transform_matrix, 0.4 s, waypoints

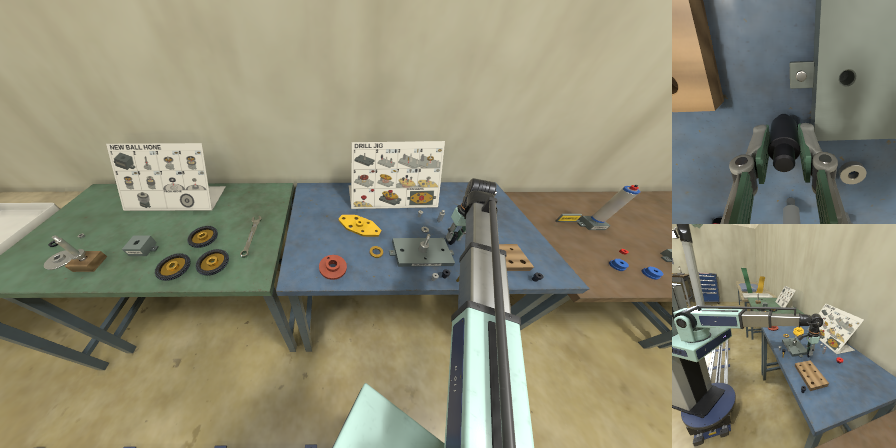R 782 160 44, 0 0 -100, -57 82 0, 25. Base. Camera 22 216 716, 58 40 -71, 56 -83 0
matrix: -0.819 -0.573 0.000 0.782 -0.573 0.819 0.001 0.160 -0.001 0.001 -1.000 0.044; gripper: 0.025
base: 0.000 0.000 0.000

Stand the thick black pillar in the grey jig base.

matrix: -0.819 -0.573 0.000 0.782 -0.573 0.819 0.001 0.160 -0.001 0.001 -1.000 0.049; gripper: 0.016
